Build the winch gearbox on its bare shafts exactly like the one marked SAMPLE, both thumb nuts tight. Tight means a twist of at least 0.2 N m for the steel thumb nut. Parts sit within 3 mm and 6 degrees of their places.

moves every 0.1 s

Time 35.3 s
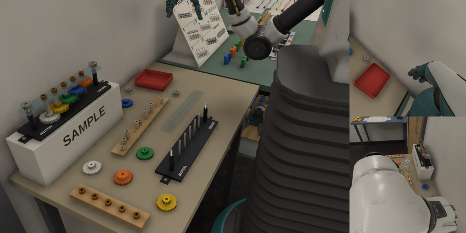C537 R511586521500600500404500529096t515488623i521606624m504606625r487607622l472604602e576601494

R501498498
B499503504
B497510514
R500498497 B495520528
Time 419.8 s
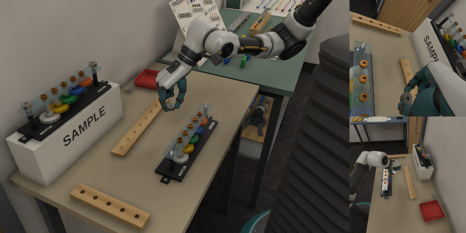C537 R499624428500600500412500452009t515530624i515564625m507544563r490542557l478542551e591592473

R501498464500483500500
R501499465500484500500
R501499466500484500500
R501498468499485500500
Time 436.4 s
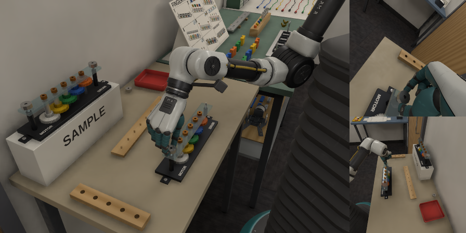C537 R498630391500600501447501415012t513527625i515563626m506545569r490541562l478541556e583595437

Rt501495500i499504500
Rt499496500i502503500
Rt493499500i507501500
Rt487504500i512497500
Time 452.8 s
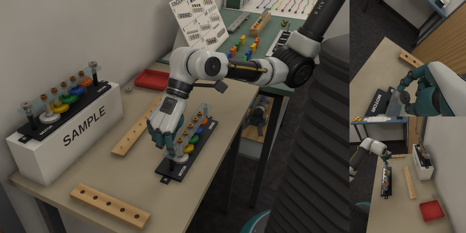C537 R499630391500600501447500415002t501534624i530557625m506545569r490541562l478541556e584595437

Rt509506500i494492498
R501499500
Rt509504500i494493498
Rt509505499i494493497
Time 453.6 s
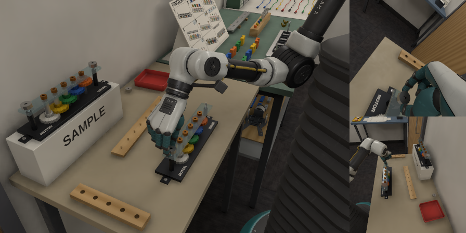C537 R499631391500600501447500415010t510529625i519563626m506545569r490541562l478541556e583595437

Rt508509498
Rt504498500i498500500
Rt502495500i499503500
Rt501495500i500504500
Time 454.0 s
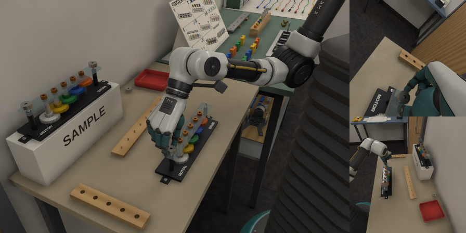C537 R498631391500600501447500415013t514526625i515564626m506545569r490541562l478541556e583595437

Rt497497500i504503500
Rt490501500i509500500
Rt486505500i514495500
Rt487508500i513492500
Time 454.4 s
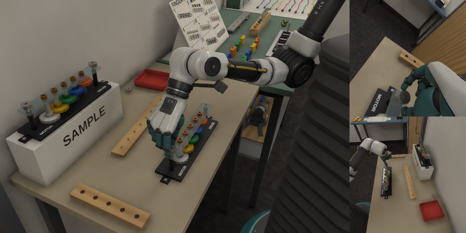C537 R499631391500600501447501415014t503526625i527564626m506545569r490541562l478541556e584595437

Rt493508500i506492499
Rt502509499i499491498
Rt508511499i494490497
Rt510507500i494491498
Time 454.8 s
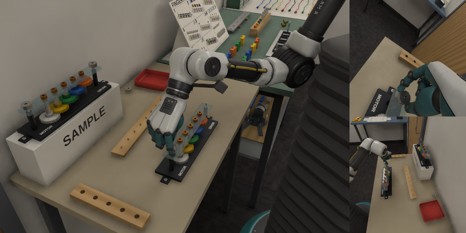C537 R499631391500600501447501415001t501535625i529557625m506545569r490541562l478541556e584595437

Rt508504500i495493498
Rt508504500i495493498
Rt509505499i494493497
Rt510505498i494494496
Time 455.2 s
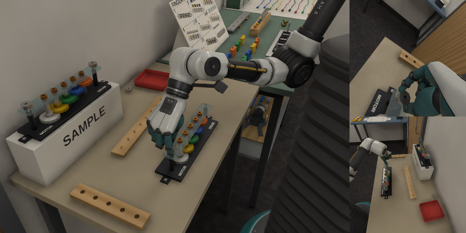C537 R499631391500600501447500415005t504532625i526559626m506545569r490541562l478541556e583595437

Rt510505498i493493497
Rt511507498i494493497
Rt510508498i494492497
Rt509509498i496491497
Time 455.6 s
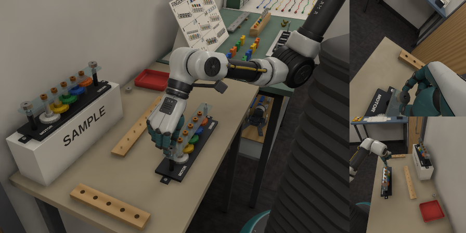C537 R499631391500600501447500415011t512528625i518563626m506545569r490541562l478541556e583595437

Rt504499499i496500499
Rt502497500i498502500
Rt501495500i499504500
Rt498496500i502503500
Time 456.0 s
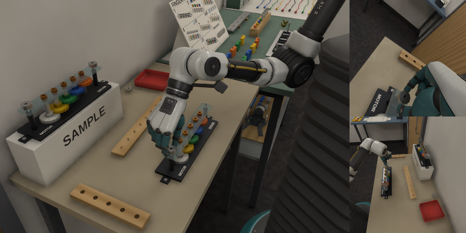C537 R499631391500600501447501415016t514524625i515565626m506545569r490541562l478541556e584595437

Rt492499500i507501500
Rt487504500i512497500
Rt486507500i514493500
Rt491508499i509492499
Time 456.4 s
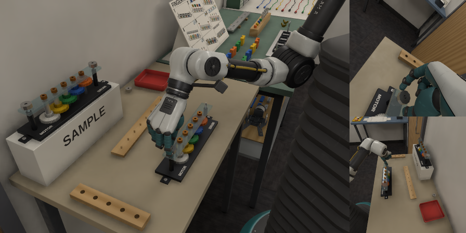C537 R499631391500600501447501415011t500527625i529562626m506545569r490541562l478541556e584595437

Rt499509499i502492499
Rt506510499i496490498
Rt508510499i493490497
Rt508505500i494492498
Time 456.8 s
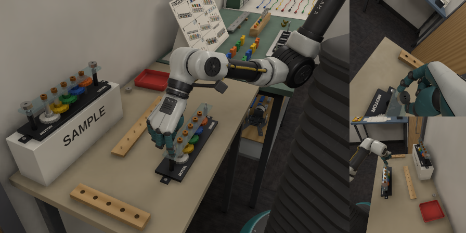C537 R499631391500600501447500415002t501534624i529557626m506545569r490541562l478541556e584595437

Rt508505500
Rt509504499i495493497
Rt510505499i494493497
Rt511505499i493493497
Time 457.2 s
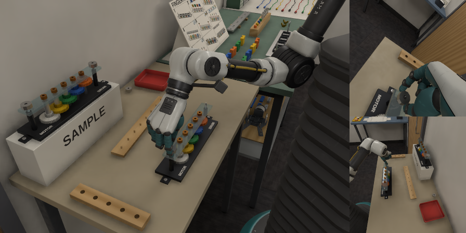C537 R499631391500600501447500415006t504531624i525560626m506545569r490541562l478541556e583595437

Rt511506499i493493497
Rt511507498i494492497
Rt510508497i495491496
hold
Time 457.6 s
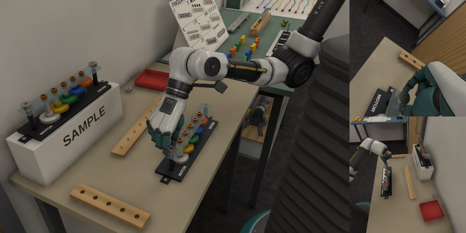C537 R499631391500600501447500415011t512528625i516563626m506545569r490541562l478541556e583595437

Rt504498500i498501500
Rt501495500i499504500
Rt500495500i501504500
Rt495497500i505502500
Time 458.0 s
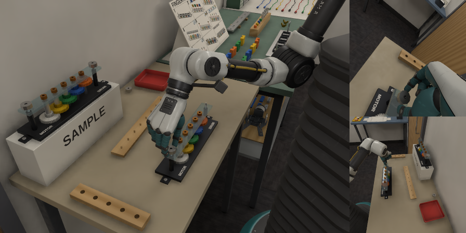C537 R499631391500600501447501415017t514524624i516566626m506545569r490541562l478541556e584595437

Rt489501500i510498500
Rt485506500i513494500
Rt488508500i512493500
Rt495509500i505492499
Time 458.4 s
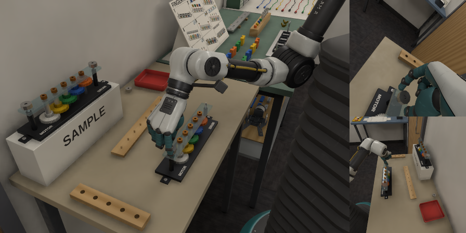C537 R499631391500600501447501415009t499529625i531561626m506545569r490541562l478541556e584595437

Rt504510500i498491498
Rt508511499i493489497
Rt509506500i494492498
Rt508504500
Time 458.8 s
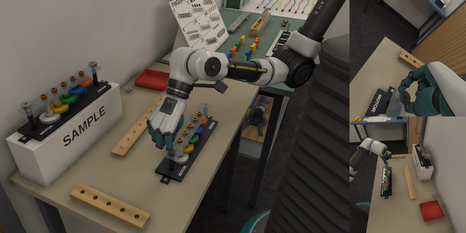C537 R499631391500600501447500415002t502534625i528558626m506545569r490541562l478541556e584595437

Rt508504499i495493497
Rt509505499i494493497
Rt510505499i494494497
Rt511506498i494493497
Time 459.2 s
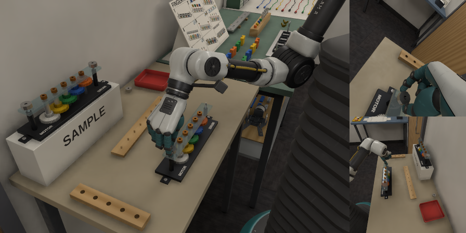C537 R499631391500600501447500415007t506530625i524560626m506545569r490541562l478541556e584595437

Rt511507498i494492497
Rt510508498i494491497
Ri496491497
Rt504499499i497500499
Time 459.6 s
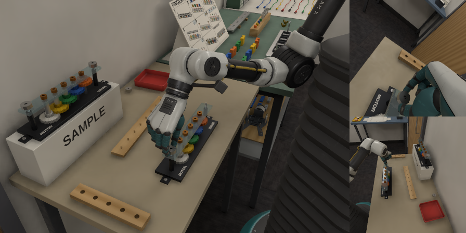C537 R499631391500600501447500415011t513528625i516563626m506545569r490541562l478541556e583595437

Rt502497499i499503499
Rt501495499i500504499
Rt498497500i503503500
Rt491500500i508500500
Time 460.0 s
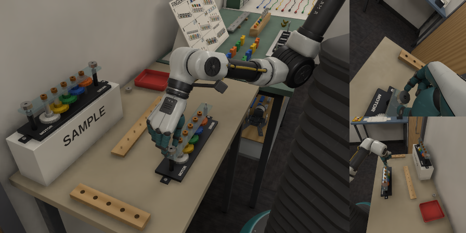C537 R499631391500600501447501415018t513523624i517567625m506545569r490541562l478541556e584595437

Rt486504500i513496500
Rt486508500i513493500
Rt492508500i508492500
Rt500509500i500491499
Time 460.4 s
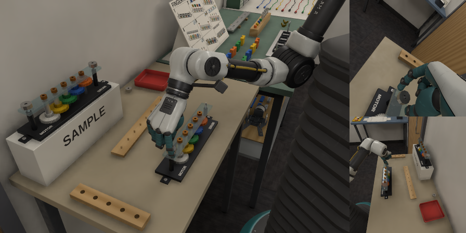C537 R499631391500600501447501415007t498530625i531559625m506545569r490541562l478541556e584595437

Rt507511500i495490498
Rt508510499i493490497
Rt508505500i494492498
Rt509504499i495493497
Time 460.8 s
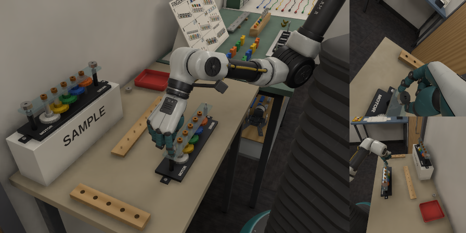C537 R499631391500600501447500415002t501534625i528558626m506545569r490541562l478541556e584595437

Rt510504499i495493497
Rt510505499i494493497
Rt510505499i493493497
Rt510506498i493492497
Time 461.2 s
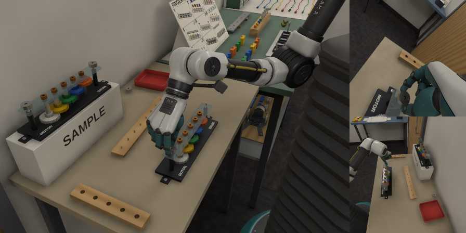C537 R499631391500600501447500415008t508530625i522561626m506545569r490541562l478541556e583595437

Rt509508497i494492496
Rt509509497i496491497
hold
Rt502497500i498502500
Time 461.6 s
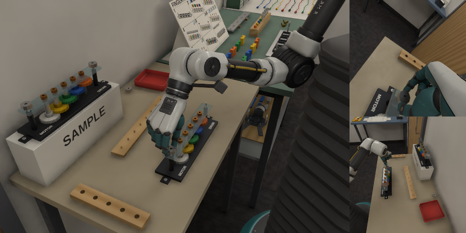C537 R499631391500600501447500415011t515528625i516563626m506545569r490541562l478541556e583595437

Rt500495500i499504500
Rt498495500i500504500
Rt494498500i506502500
Rt488502500i511498500
